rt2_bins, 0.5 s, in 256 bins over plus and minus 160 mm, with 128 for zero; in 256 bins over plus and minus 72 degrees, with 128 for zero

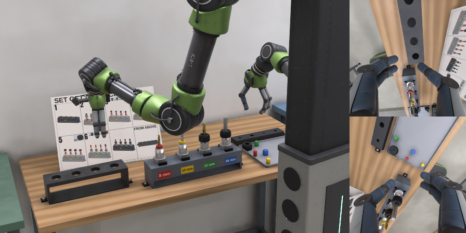R 470 -238 1037, 0 1 -100, -92 -40 -1, 52, tips 0 -35 145, 12 34 146, -12 34 147. L 559 368 1057, -1 0 -100, 92 -39 0, 41, tips 0 29 145, 12 -28 147, -12 -29 147. Base. Camera -957 954 1690, 81 -47 -35, -51 -86 -3

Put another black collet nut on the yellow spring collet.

0 123 40 101 128 127 112 148 128 128 128 128 128 128 128 128 128 128 128 128 128 128 128 172 128 128 128 128 128 128 128 128 128 128 128 128
